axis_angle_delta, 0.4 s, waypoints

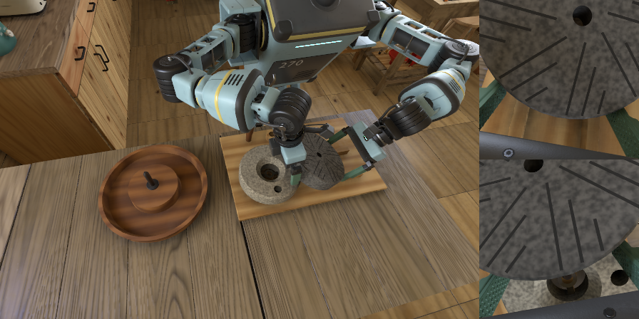R 532 -236 103, 0 19 -98, 100 -6 -1, 110. L 542 -80 67, -5 -65 -76, -100 6 1, 110. Base. Camera 818 -470 634, -52 17 -84, 26 96 3

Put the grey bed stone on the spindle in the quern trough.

right position: 0.0 1.1 0.4; rotation: 0.97 -0.24 0.00 2.9
left position: -0.3 -1.0 1.8; rotation: -0.99 -0.15 0.00 1.9
base: 0.0 0.0 0.0
